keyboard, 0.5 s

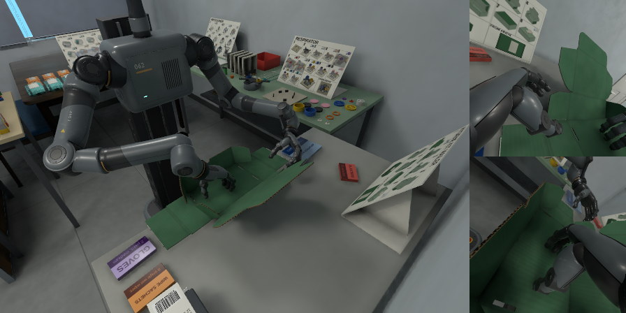R -92 639 617, -1 100 -2, 79 2 61, 68, tips 17 4 123, 27 89 125, 6 89 124, -16 89 121. L 155 605 732, -68 37 -64, -67 4 74, 68, tips 17 -5 124, 27 -89 124, 6 -89 124, -16 -89 121. Base. Camera 1458, -2 62 78, 100 4 0

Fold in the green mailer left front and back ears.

R> z4 middle 0 0 1 L> a46 f4 w5 e12
